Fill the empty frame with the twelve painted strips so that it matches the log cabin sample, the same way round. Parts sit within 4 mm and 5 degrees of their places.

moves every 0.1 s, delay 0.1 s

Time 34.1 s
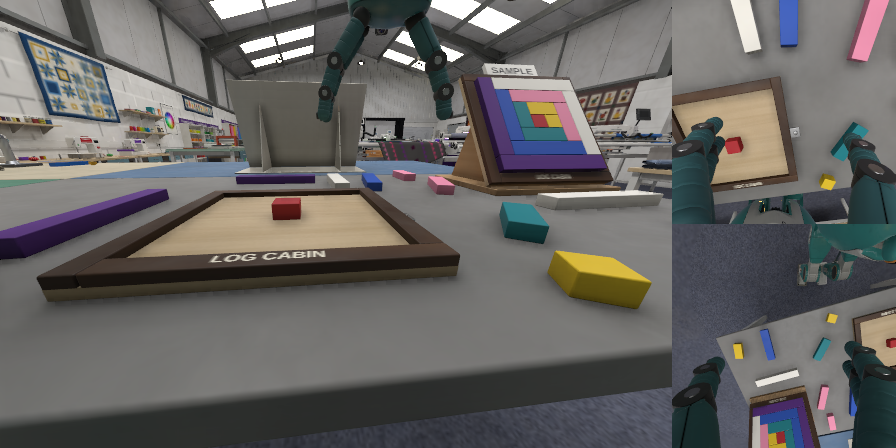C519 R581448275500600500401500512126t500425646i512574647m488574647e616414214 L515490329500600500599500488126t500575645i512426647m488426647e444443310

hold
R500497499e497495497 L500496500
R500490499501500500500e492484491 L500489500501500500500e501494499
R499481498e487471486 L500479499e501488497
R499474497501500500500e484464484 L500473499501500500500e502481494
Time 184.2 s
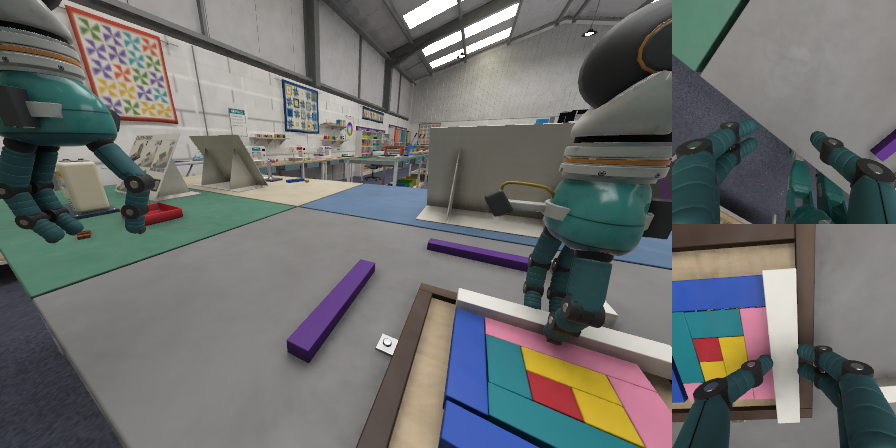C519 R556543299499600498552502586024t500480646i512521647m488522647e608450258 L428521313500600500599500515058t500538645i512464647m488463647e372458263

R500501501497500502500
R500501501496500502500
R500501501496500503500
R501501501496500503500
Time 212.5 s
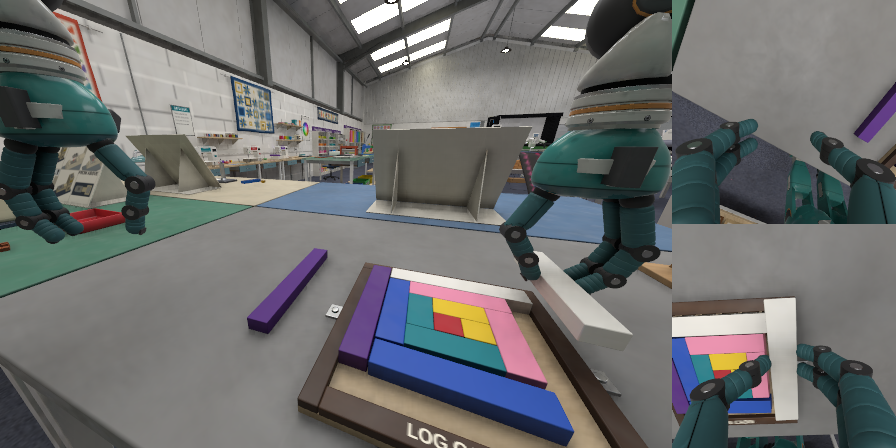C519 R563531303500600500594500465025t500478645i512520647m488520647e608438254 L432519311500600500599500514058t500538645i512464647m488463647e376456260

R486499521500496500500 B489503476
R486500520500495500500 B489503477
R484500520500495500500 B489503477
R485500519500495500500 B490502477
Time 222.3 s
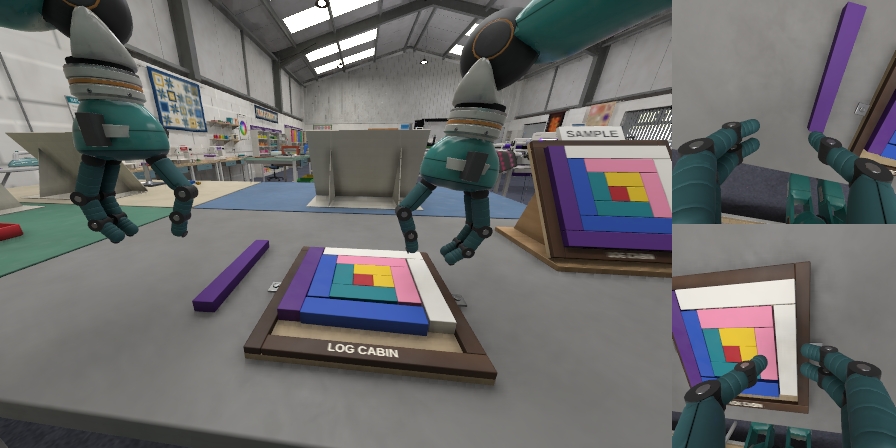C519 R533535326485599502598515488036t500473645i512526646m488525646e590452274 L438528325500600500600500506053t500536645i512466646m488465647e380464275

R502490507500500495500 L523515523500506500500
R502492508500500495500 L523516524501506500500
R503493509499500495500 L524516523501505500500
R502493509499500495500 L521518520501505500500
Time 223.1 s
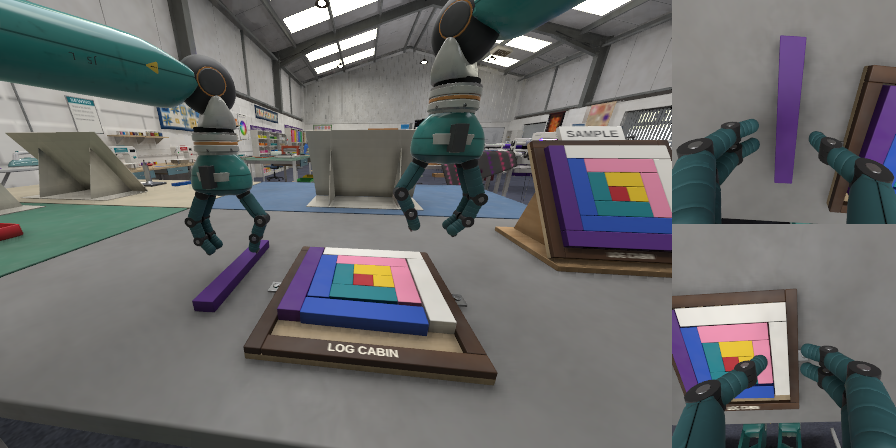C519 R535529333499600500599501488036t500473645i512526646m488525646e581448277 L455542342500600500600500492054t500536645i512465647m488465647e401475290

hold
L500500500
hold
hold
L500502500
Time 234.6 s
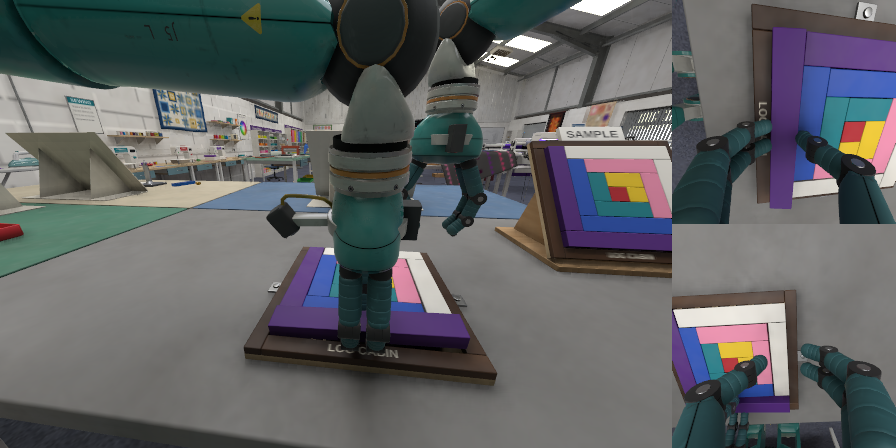C519 R535529333500600500599500488036t500473645i512526646m488525646e580449277 L506545302503599515512485598025t500521646i512479647m488480647e430478298

L500500499504500499500
L499500499504500500500
L499501499504500500500
L500501499504500500500
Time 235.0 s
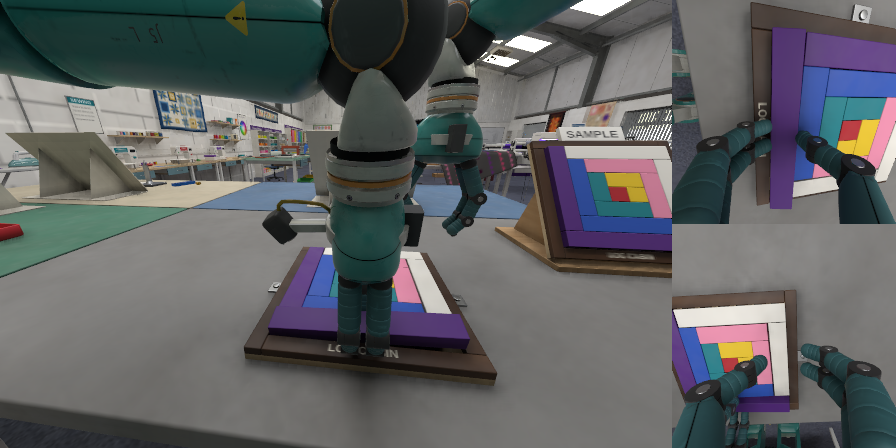C519 R535529333500600500599500488036t500473645i512526646m488525646e580449277 L506545302504598521512479597025t500521646i512479647m488480647e430478298

L500501499
hold
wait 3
L499500500
hold
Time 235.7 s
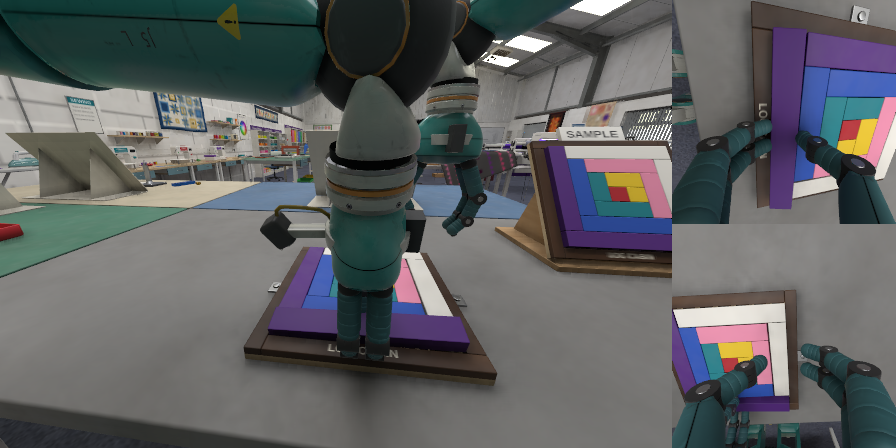C519 R535529333500600500599500488036t500473645i512526646m488525646e580449277 L506546302504597524512476596025t500521646i512479647m488480647e430478298

Li500509497
hold
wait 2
L500499500501500501500
hold
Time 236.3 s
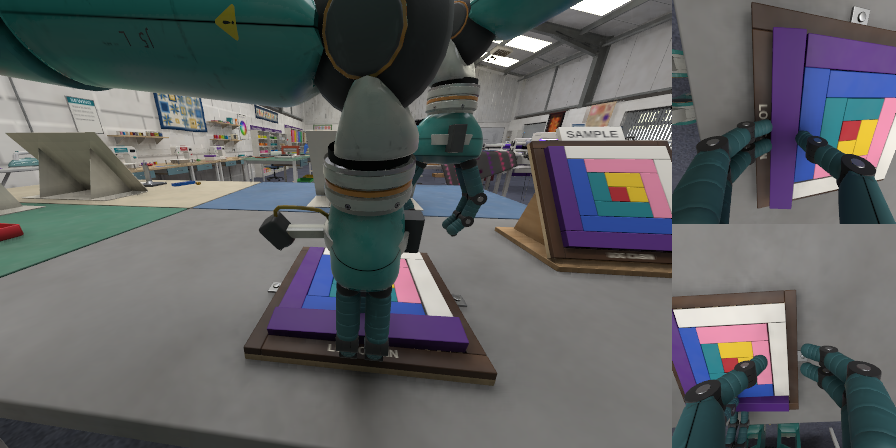C519 R535529333500600500599500488036t500473645i512526646m488525646e580449277 L505546302504597524512476596025t500521646i512480647m488480647e430478298

L500500500500500501500
hold
L500500501500500502500
hold
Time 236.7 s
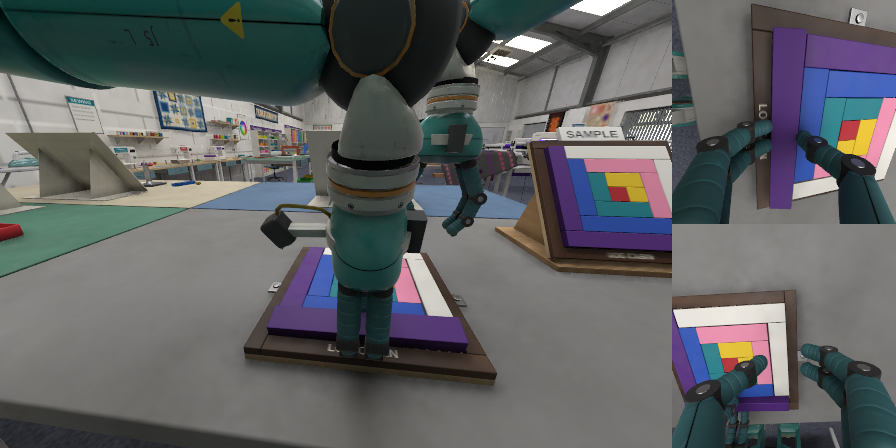C519 R535529333500600500599500488036t500473645i512526646m488525646e580449277 L505545302503597524512476596025t500521646i512480647m488480647e431478299

hold
L500500500
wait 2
Lt500494498i500505499m500505499
Lt500501500i500501500m500501500
Lt500502500i500498500m500498500
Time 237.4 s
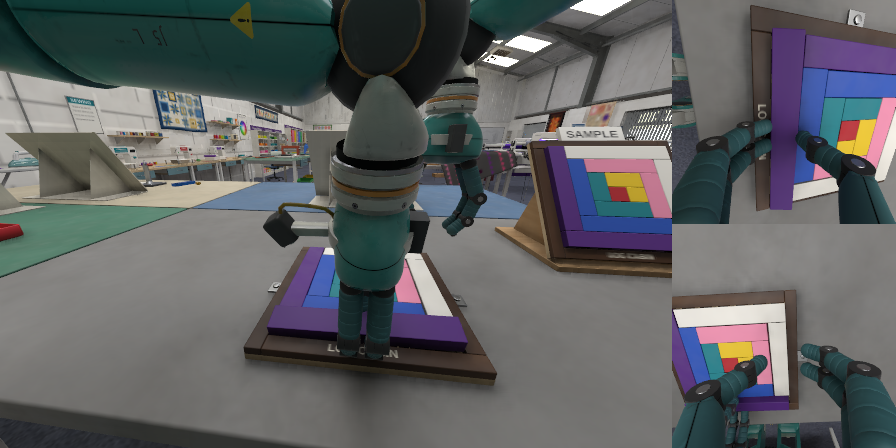C519 R535529333500600500599500488036t500473645i512526646m488525646e580449277 L506545302501597524513476596025t500522646i512479647m488479647e432478299

Lt500503500i500497500m500497500
Lt500503500i500496500m500496500
L500501500t500504500i500495500m500495500
hold
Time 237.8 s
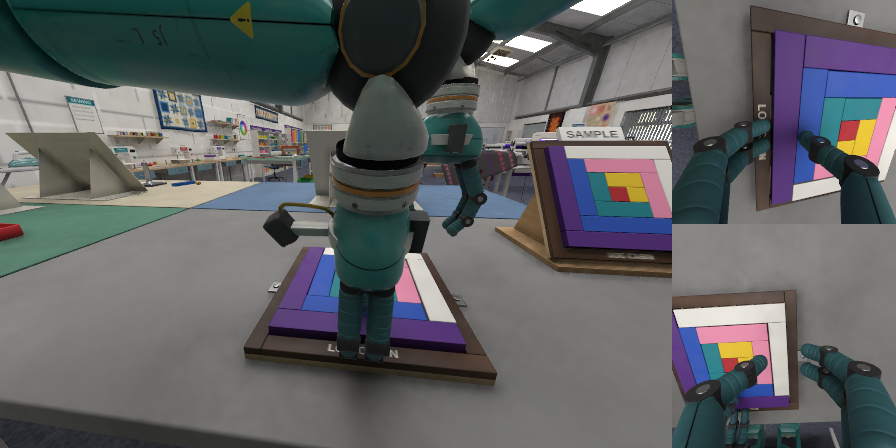C519 R535529333500600500599500488036t500473645i512526646m488525646e580449277 L505545302501597524513476596032t500525646i512476648m488476647e432478299

Li500498499
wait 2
Lm500498500
hold
L500498500
L500494500m500498500
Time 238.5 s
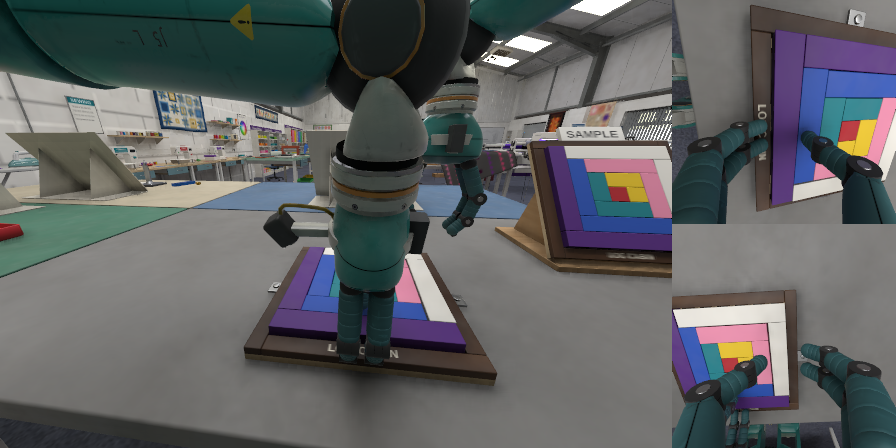C519 R535529333500600500599500488036t500473645i512526646m488525646e580449277 L505546302501597524513476596036t500527646i512474647m488475646e432478299

L500489501m500499500
L500486501
L501486501m500501500
L500488500
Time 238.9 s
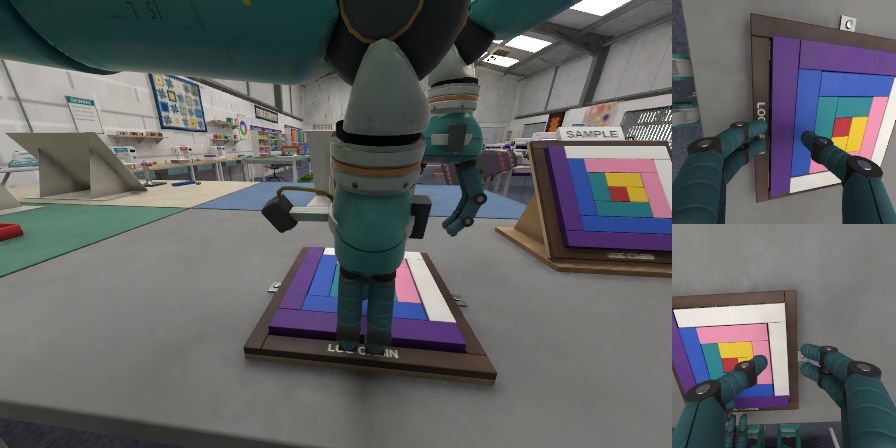C519 R535529333500600500599500488036t500473645i512526646m488525646e580449277 L505541302501597524513476596037t500527646i512474647m488473647e431475299

L500492500
L500496500
hold
L500500500
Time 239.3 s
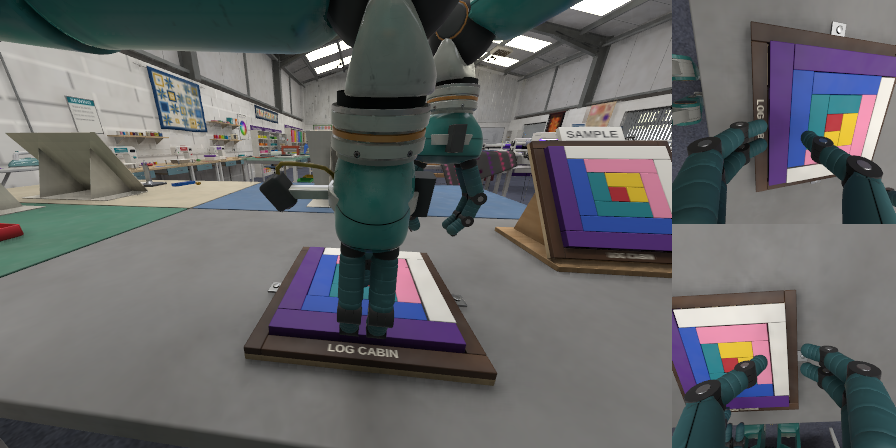C519 R535529333500600500599500488036t500473645i512526646m488525646e580449277 L506538302501597524513476596037t500527646i512474647m488474647e431473299

hold
R501498499t500491500i500509500m500509500 L500498500t500508500i500492500m500492500
R503496498t500482500i500517500m500518500 L499493501t500516500i500484500m500483500
R506492494t500479500i500521500m500521500 L495485501499500500500t500521500i500479500m500479500
R511487490i500515500 L489477502497500500500i500484500
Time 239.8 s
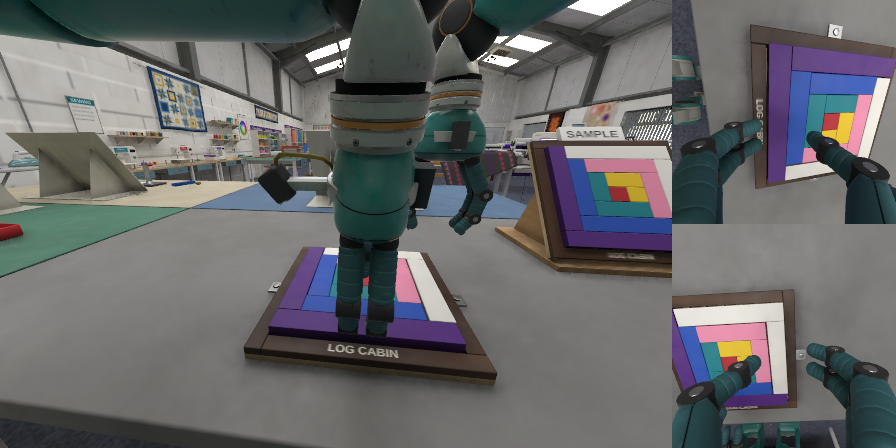C519 R536528332500600500599500488057t500462645i512536646m488536647e581448277 L505536302501597524513476596056t500537646i512464647m488464647e431473299

R517485485 L479475504496500500500
R520488480 L468479508495500500500
R522492477 L460485510494500501500
R523494476e524488480 L456489510494500501500
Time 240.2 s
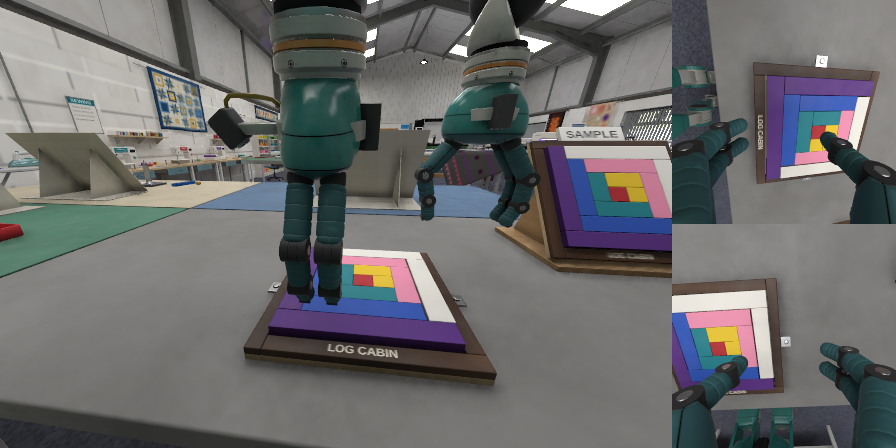C519 R544522325500600500599500488079t500451645i512547646m488547646e589443271 L494526305501598518513482598080t500549646i512452647m488453647e421467297

R524495476 L455492511494499500500
R523494475 L453492512494499500500
R523496474 L453494511494500501500
R523495476 L454492510494500501500
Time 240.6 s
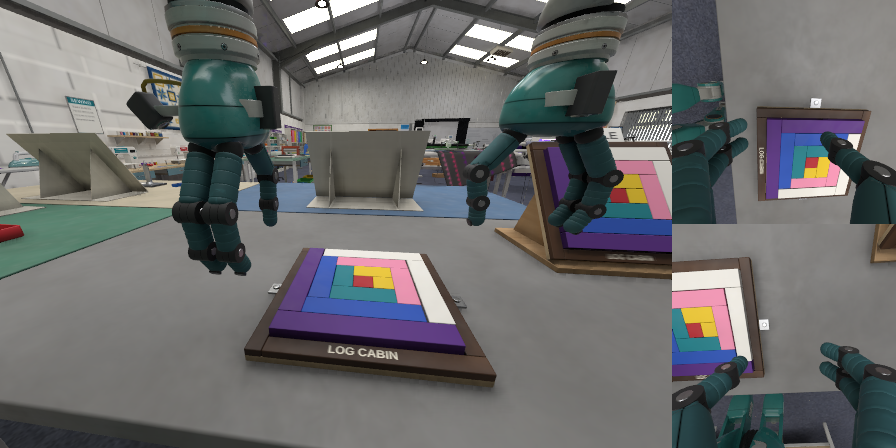C519 R554520314500600500599500488079t500451645i512547646m488547646e600439262 L474523309501600509512491599080t500549646i512452647m488452647e402465290

R522496477 L457492509494500501500
R520497479 L463493508495500500500
R515497483 L473495507497500500500
R510498489 L483497505
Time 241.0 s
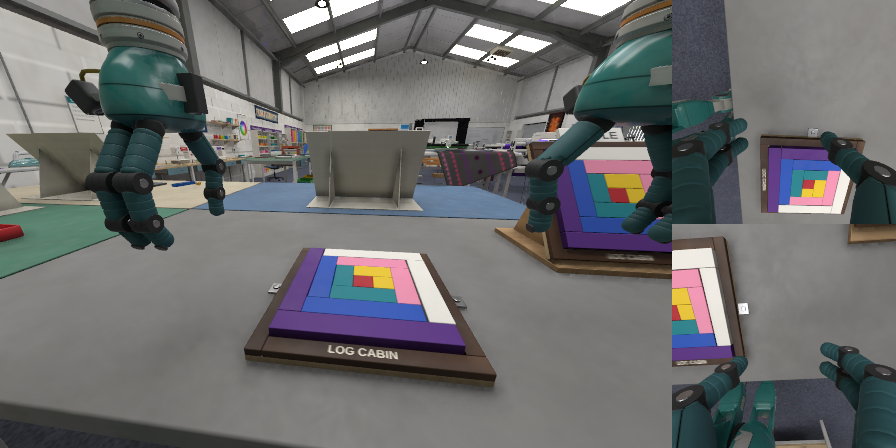C519 R563519304500600500599500488079t500451645i512547646m488547646e610438251 L456519313501600501512499599080t500549646i512452647m488452647e389464282

R505499494 L491499503
R502500498
hold
hold
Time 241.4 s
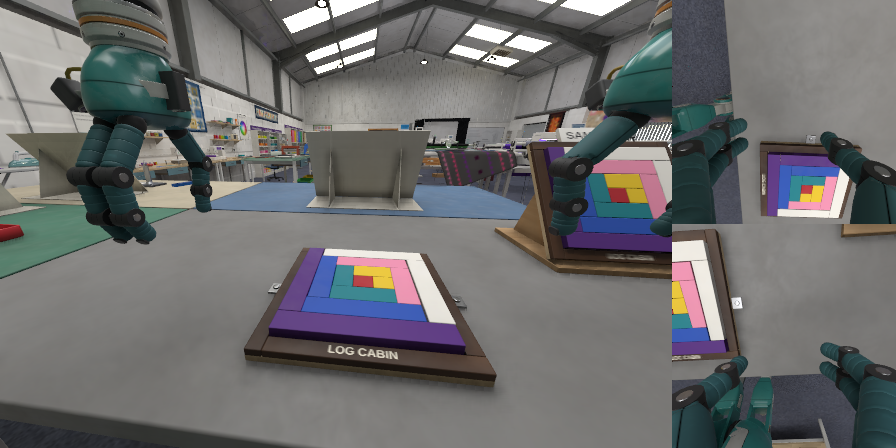C519 R565518302500600500599500488079t500451645i512547646m488547646e613438248 L453519314500600500512500599080t500549646i512452647m488452647e386463280

hold
hold
hold
hold
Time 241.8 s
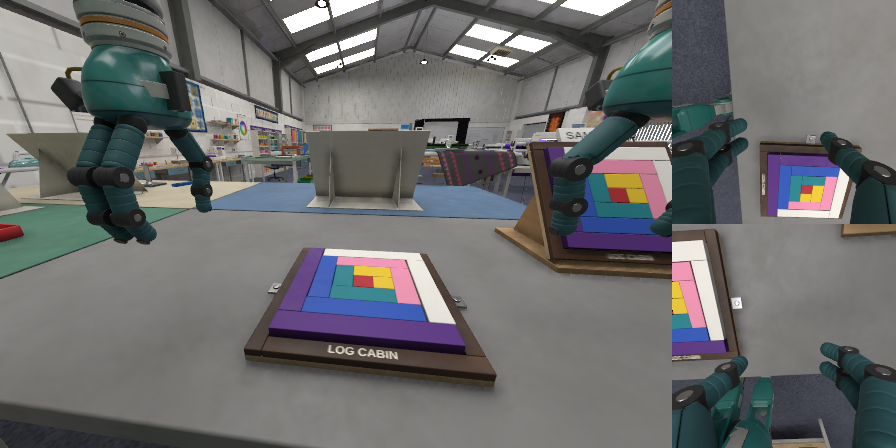C519 R565518302500600500599500488079t500451645i512547646m488547646e613438248 L453519314500600501512499599080t500549646i512452647m488452647e386463280

hold
hold
hold
hold
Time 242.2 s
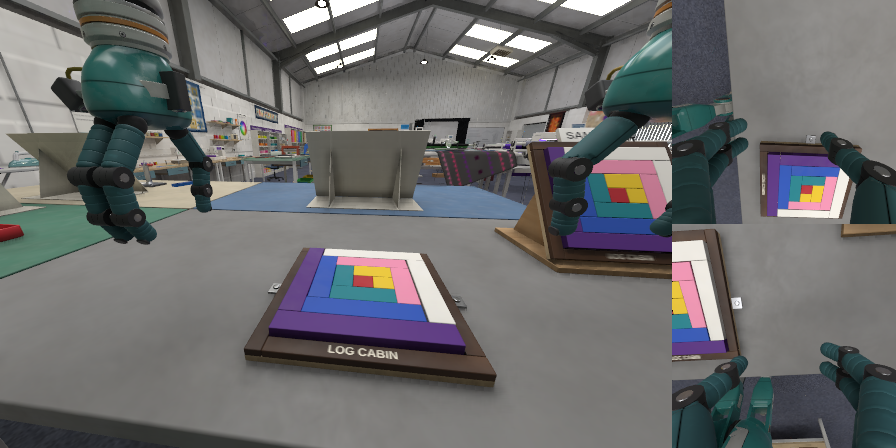C519 R565518302500600500599500488079t500451645i512547646m488547646e613438248 L453519314500600501512499599080t500549646i512452647m488452647e386463280

done
